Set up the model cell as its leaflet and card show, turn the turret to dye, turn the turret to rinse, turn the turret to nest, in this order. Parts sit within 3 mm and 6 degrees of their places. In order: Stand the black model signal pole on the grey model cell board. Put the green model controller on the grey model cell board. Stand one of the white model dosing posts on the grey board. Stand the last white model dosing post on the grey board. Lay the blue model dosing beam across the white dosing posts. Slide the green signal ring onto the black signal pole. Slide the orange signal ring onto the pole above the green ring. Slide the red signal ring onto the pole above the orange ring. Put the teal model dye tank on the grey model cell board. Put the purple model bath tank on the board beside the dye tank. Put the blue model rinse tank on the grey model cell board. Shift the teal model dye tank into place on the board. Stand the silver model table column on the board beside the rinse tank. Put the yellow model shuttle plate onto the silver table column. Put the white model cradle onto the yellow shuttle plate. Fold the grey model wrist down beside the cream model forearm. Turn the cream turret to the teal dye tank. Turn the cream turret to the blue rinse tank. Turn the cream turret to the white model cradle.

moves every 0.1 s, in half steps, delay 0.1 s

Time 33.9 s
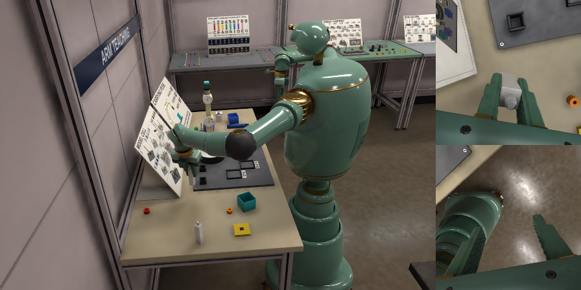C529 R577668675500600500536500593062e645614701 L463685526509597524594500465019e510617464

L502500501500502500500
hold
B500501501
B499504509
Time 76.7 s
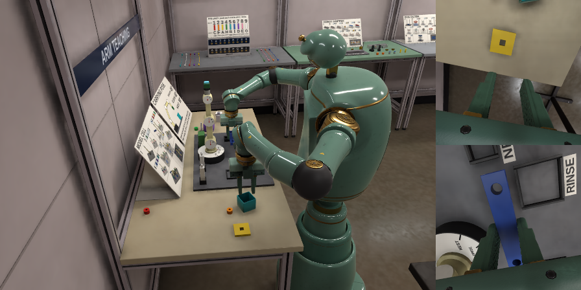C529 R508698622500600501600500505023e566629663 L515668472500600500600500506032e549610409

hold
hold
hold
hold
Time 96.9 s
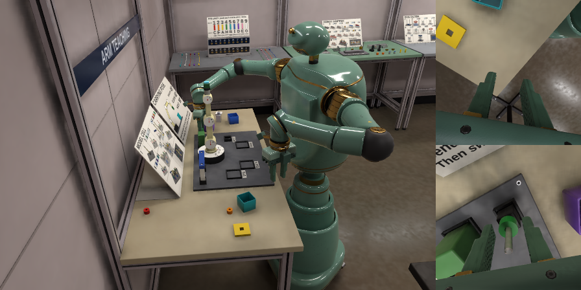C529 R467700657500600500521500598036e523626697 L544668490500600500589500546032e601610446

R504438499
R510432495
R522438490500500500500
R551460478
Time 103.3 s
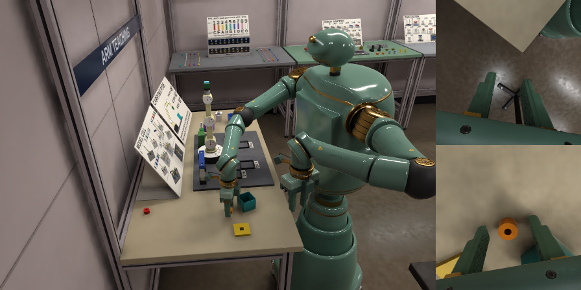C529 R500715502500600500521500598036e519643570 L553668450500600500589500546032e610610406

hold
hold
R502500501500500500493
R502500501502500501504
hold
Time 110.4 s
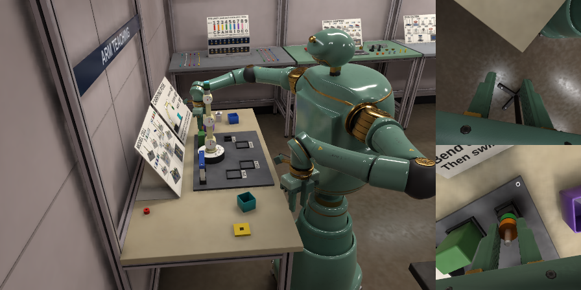C529 R466698657500600500521500598022e537625661 L553668450500600500589500546032e610610406

R500500500500500500514
R502504501
hold
hold
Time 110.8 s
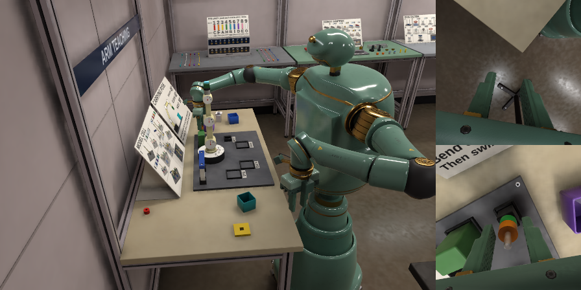C529 R467698657500600500521500598036e537625661 L553668450500600500589500546032e610610406

R501498498
hold
R500492500
R500480500
R502462501
R502446501
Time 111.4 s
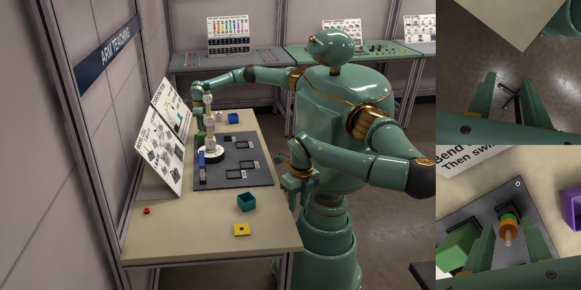C529 R466696657500600500521500598036e537624661 L553668450500600500589500546032e610610406

R510440495
R524446483
R549466465
R573488448501500498505
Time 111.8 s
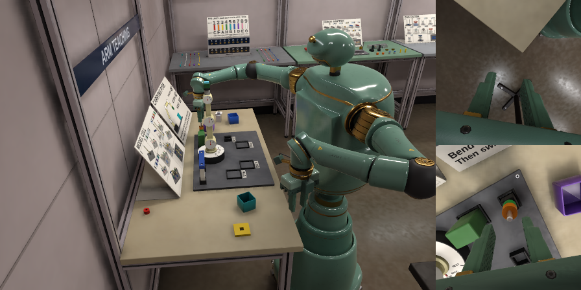C529 R469685655499600500521500598036e540620664 L553668450500600500589500546032e610610406

R589502436
R598508428499500497507
R601510427
R601512425499500497506
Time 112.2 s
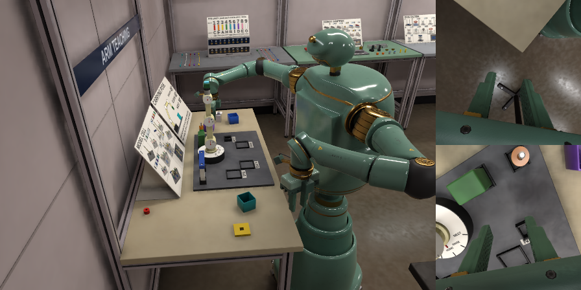C529 R487684642499600501521500598043e552619671 L553668450500600500589500546032e610610406

R601512427
R601512427499500497505
R592512422
R575512415499500497505
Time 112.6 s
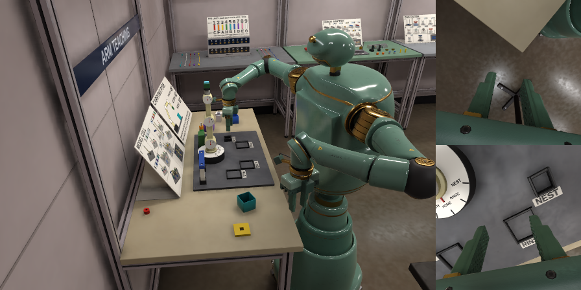C529 R508686626500600501521500598054e560617674 L553668450500600500589500546032e610610406

R548512402
R520512389e410524459
R499510384e393528439
R487508387e394528425
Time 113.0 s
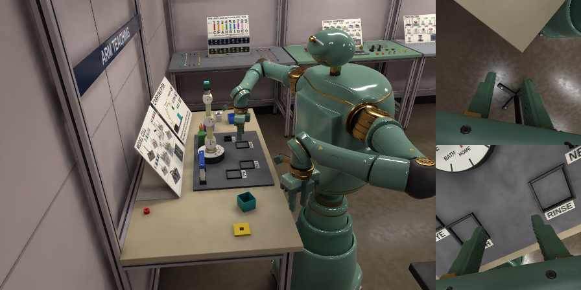C529 R519689605500600500521500598059e549621669 L553668450500600500589500546032e610610406

R490508407e417522432
R493506437498500499504
R494502465497500501500
R498500487497500501497
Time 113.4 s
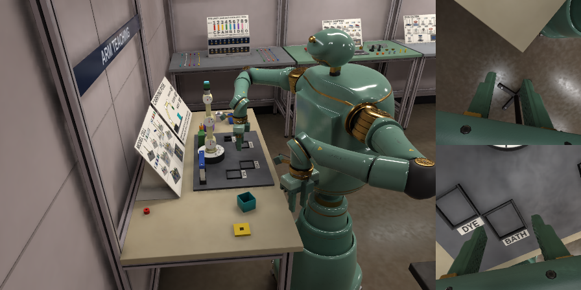C529 R516690585501600501521499598062e531626655 L553668450500600500589500546032e610610406

hold
hold
hold
hold
B500501501
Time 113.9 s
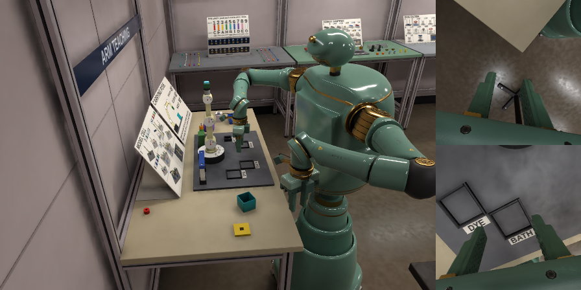C529 R516691583500600500521500598059e530626654 L553668450500600500589500546032e610610406

B502506510
B506515524
R502498494 B509525539
B511534553
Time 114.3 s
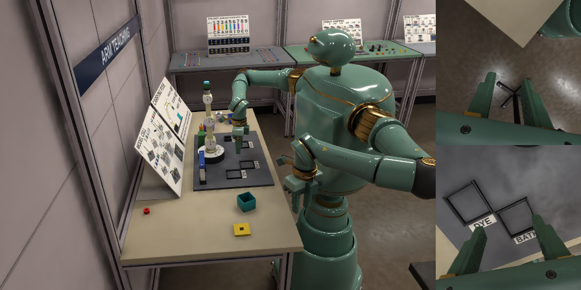C529 R515691578500600499518501598059e526626648 L556668446500600500587500549032e615610402

B513540562
B514543567
B514543568
B513542565
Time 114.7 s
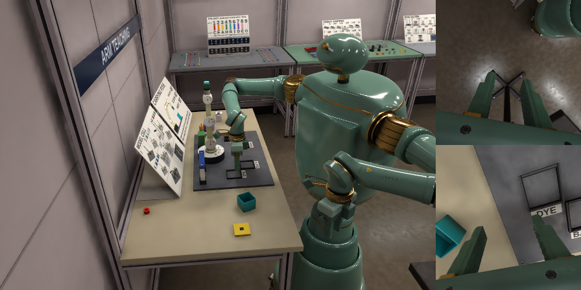C529 R510691541500600500500500600059e509626613 L575668418500600500577500564032e640610387

B512537557
B510530547
B507520533
B504510516
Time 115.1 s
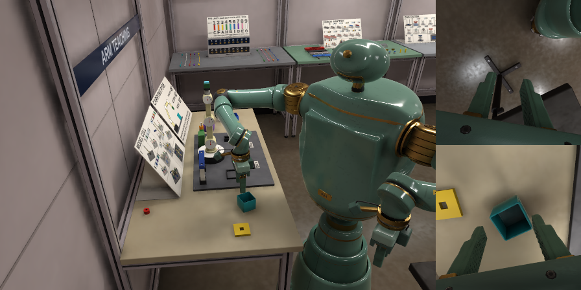C529 R513690505500600500483500598059e498626576 L598669396500600500565500576032e667610377

hold
hold
hold
hold
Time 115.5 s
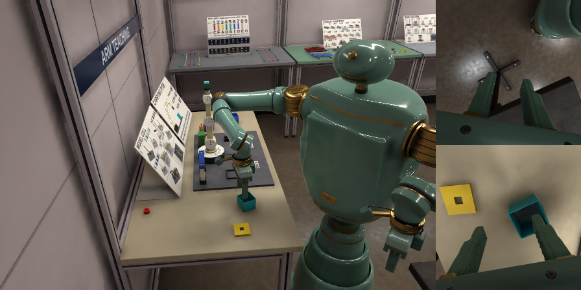C529 R513691500500600500480500598059e497626570 L601668394500600500562500578032e671610376

hold
hold
R484502503499500502500
R463504503500502506500
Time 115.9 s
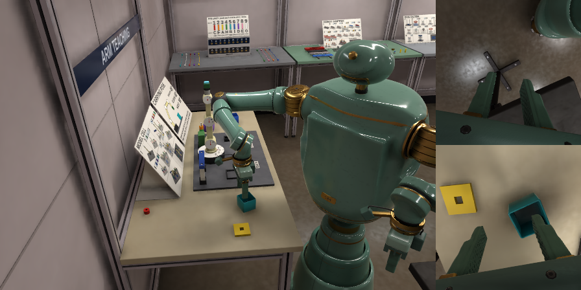C529 R513691500500600500480500598059e497626570 L601668393500600500562500578032e671610376

R436506505499504510500
R408510505498504512500
R391512506500506515500
R384512508499506516500
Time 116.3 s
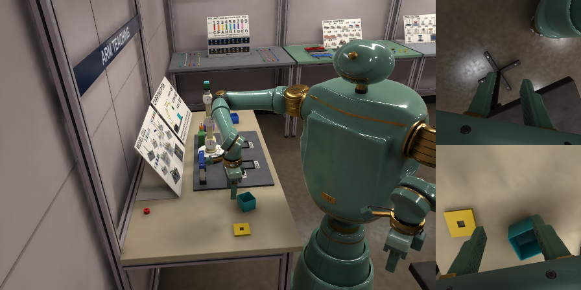C529 R500692501494600499482500598059e498626573 L601668394500600500563500578032e671610376

R382512509498506518500
R382512509498506518500
R382512507498506520500
R382514507496506520500
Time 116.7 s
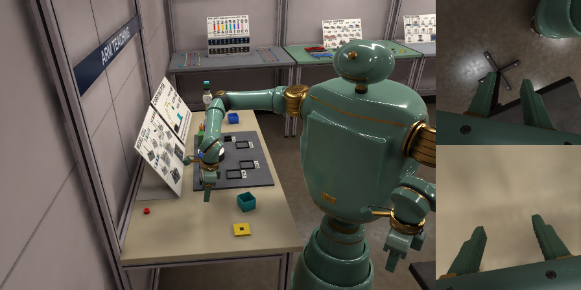C529 R474695503482598499487498599059e498626573 L601668394500600500563500578032e671610376

R382514507496506518500
R382512509498506518500
R382512507498506518500
R382512507496504518500
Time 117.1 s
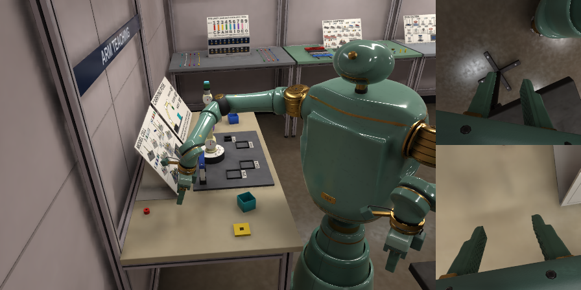C529 R448698505470595499491498600059e496628568 L601668394500600500562500578032e671610376

R387512506496504518500e491512455
R400510506496506518500
R425506504498504514500
R453504502499502510500
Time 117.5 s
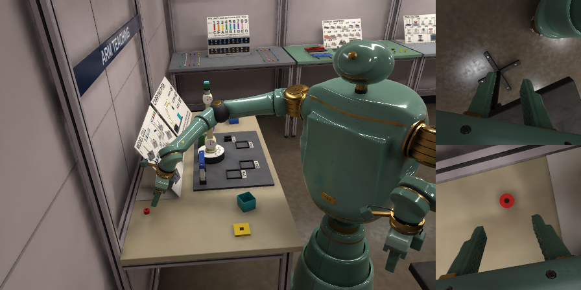C529 R424701507459591499495499600059e494631558 L601668394500600500563500578032e671610376

R477500499
R494500500
hold
hold
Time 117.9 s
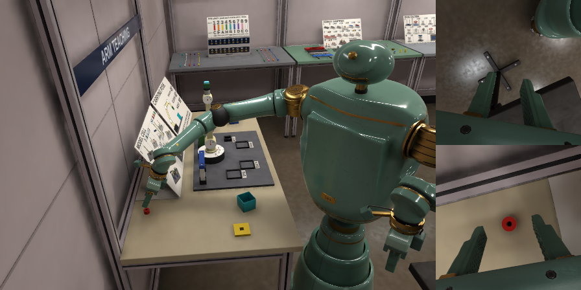C529 R417702507455589499496500600059e494633554 L601668394500600500563500578032e671610376

hold
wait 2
R501498498
hold
hold
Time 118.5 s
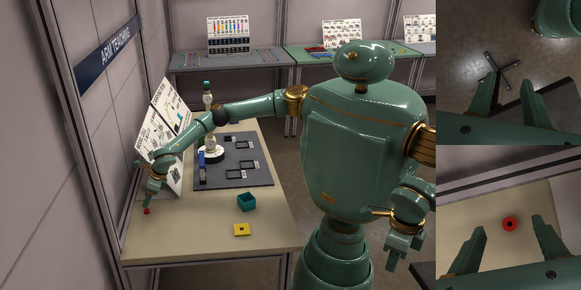C529 R417702507455589498496500600059e494633554 L601668394500600500563500578032e671610376

hold
R500508500
R498518499
R494530500
R494540500
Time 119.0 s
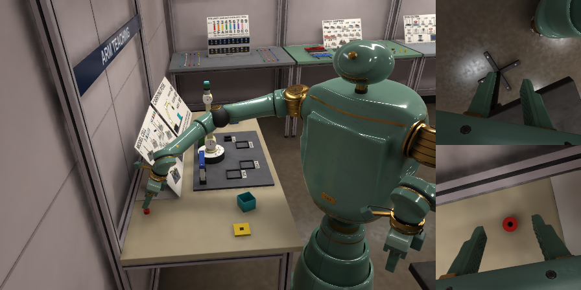C529 R417704507455589498496500600059e494634553 L601668394500600500563500578032e671610376

R496540499
R497534501
R498520499
R500510500
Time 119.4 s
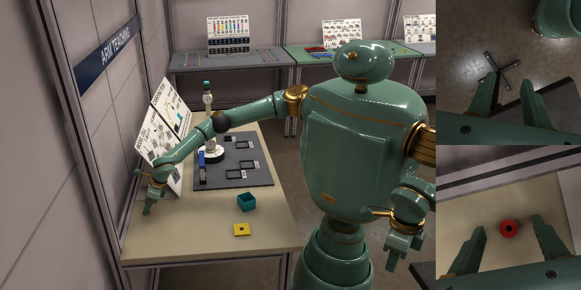C529 R416712507455589498496500600059e495639548 L601668394500600500563500578032e671610376

hold
hold
hold
R500498500498500499460
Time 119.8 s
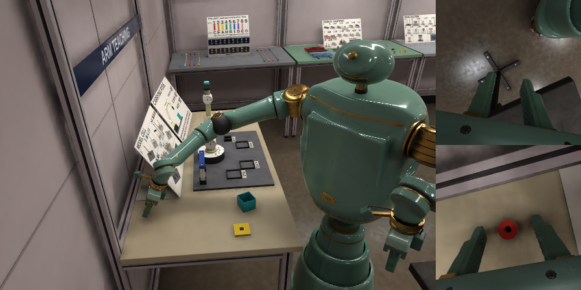C529 R416714507455589498496500600059e495639548 L601668394500600500563500578032e671610376

R500498500498500499460
R501500503500500500472
hold
hold
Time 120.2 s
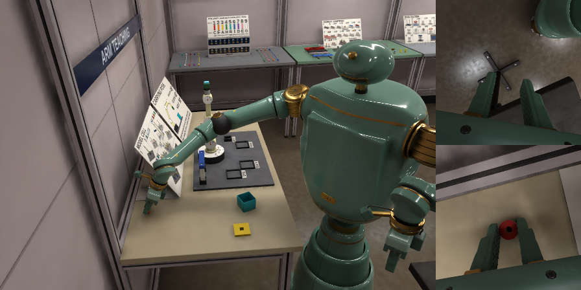C529 R416714507455589498496500600023e495639548 L601668394500600500563500578032e671610376

R500500500500500500493
R500500500500500500504
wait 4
R500488500
R500476500
R502456501
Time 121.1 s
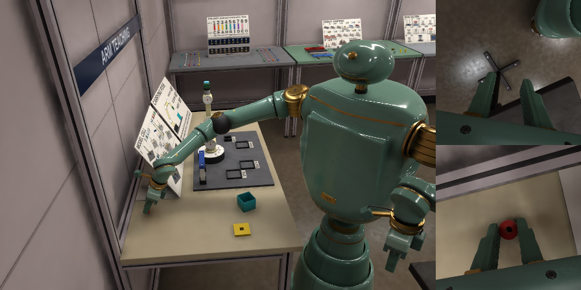C529 R416712506455589498496500600023e495639548 L601668394500600500563500578032e671610376

R501438503
R501428503
R501426503
R509430505503500499500
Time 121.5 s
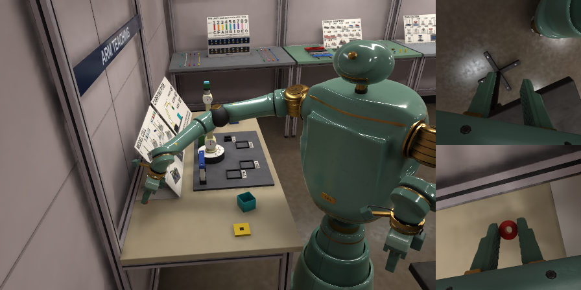C529 R416699507455589498496500600023e494633553 L601668394500600500563500578032e671610376

R522434509508498496500
R549448524515500492500
R576458539521502488500
R594466555522508484500
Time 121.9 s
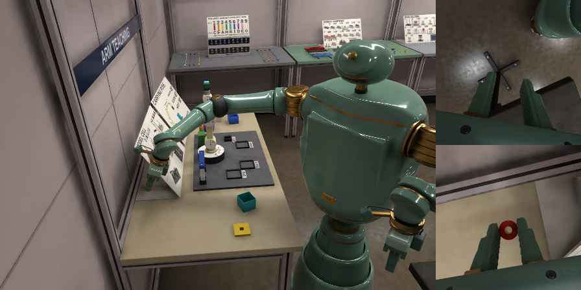C529 R423686510458590505496493600023e494625560 L601668393500600500563500578032e671610376

R603468566520514483500
R602468574517522485500
R599466579512530487500
R593466584507538492500
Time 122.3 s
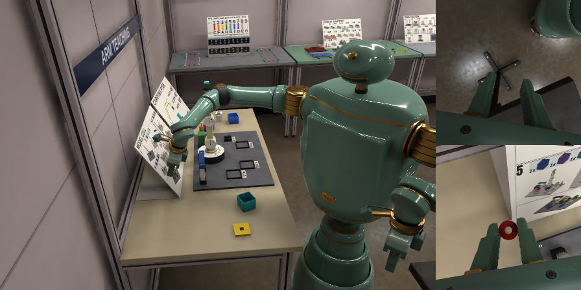C529 R445678524468593521507481598023e497618573 L601668394500600500563500578032e671610376

R590470587504544495500
R589474589501552498500
R589478591499556502500
R586484592496560505500
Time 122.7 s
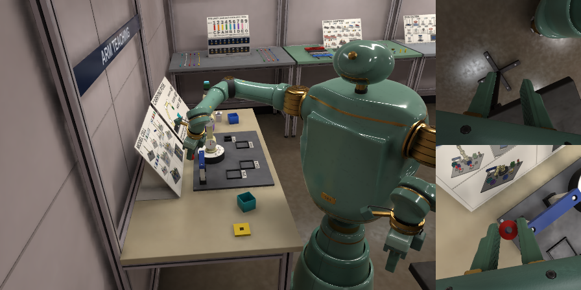C529 R464672543478593530539480590023e506616589 L601668394500600500563500578032e671610376

R586494592494566506500
R582504591491566510500
R577514587490566512500e589514570
R573524582488562511500e598514562
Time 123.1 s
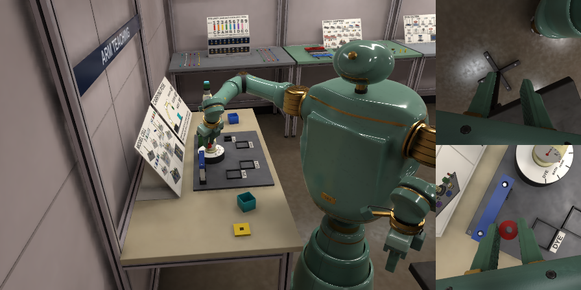C529 R482671562486594533577490562023e522617606 L601668394500600500563500578032e671610376

R568536578488558513500e608506557
R563548581485554514500e617502547
R556556583483548514500e628506540
R544564585482534511500e631516529
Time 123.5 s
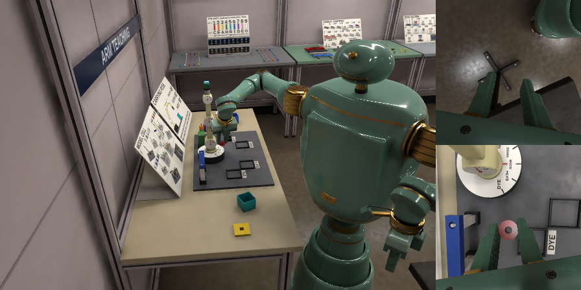C529 R497680580490596528597503525023e546619618 L601668394500600500563500578032e671610376

R531568587482516511500e617504514
R510562593484494510500e591478505
R492552600488474511500e569478501
R472534602494456513500e549492499
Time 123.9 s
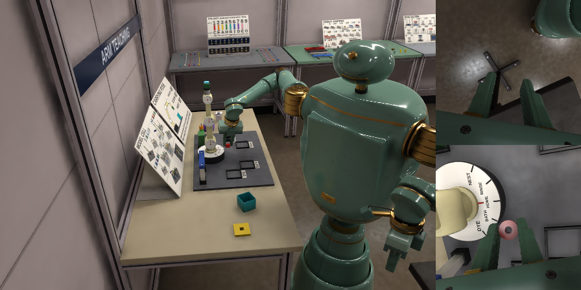C529 R502694600485598516598512518023e570619622 L601668394500600500562500578032e671610376

R459516603498442512500e528500498
R447498601505434512500e500498500
R440486596511430512500e485496502
R435474593517430514500e472498502
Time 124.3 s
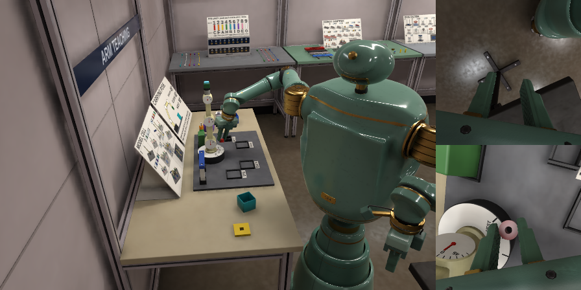C529 R493697622472596505580520557023e576618622 L601668394500600500562500578032e671610376

R434466590519430514500e464502501
R431458587521430513500e454508500
R429452585523430514500
R430450583525432514500
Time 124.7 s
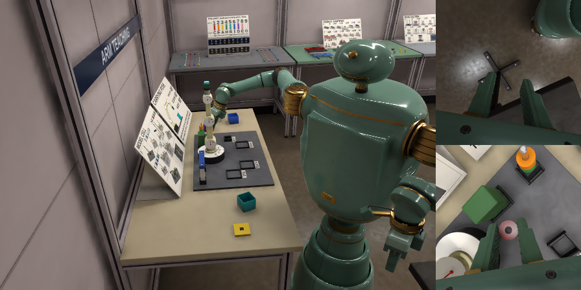C529 R480690641463593501539515591023e568618622 L601668394500600500563500578032e671610376

R436450576525438514500
R449460555520454510500
R466472533514470509500
R481486513507484504500
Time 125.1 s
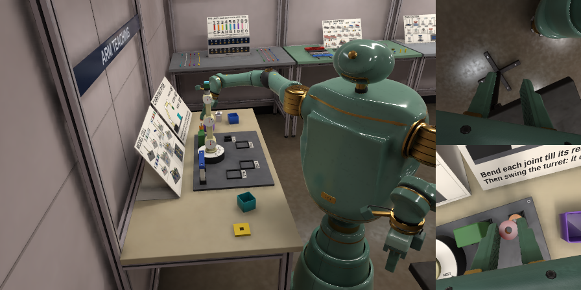C529 R468681656456590498501502600023e555619621 L601668394500600500563500578032e671610376

R493494502
hold
hold
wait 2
R498500499
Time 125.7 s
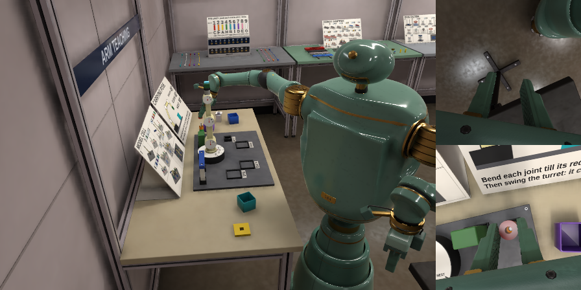C529 R467680657455589498496501600023e552619620 L601668394500600500563500578032e671610376

hold
R498498499
hold
hold
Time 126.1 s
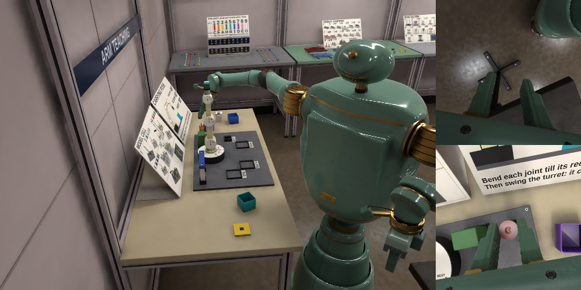C529 R466680657455589498496501600023e551619620 L601668394500600500563500578032e671610376

hold
R502508501
R502516501
R502522501
R503528499
